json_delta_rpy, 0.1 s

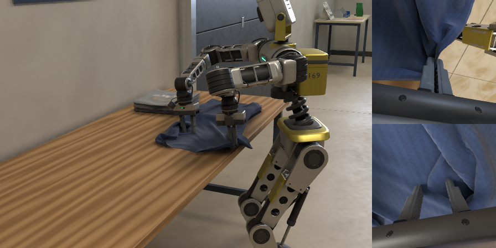R 407 -145 821, -12 8 -99, 83 -54 -15, 40. L 239 80 840, -12 7 -99, -93 35 14, 3. Base. Camera 499 1877 1457, -4 -96 -29, -100 4 -1

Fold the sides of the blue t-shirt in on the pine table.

{"right": {"position": {"x": 1.4, "y": -0.8, "z": -0.1}, "rotation": {"roll": 0.2, "pitch": 0.4, "yaw": 0.0}, "grip": 0.28}, "left": {"grip": 0.05}}
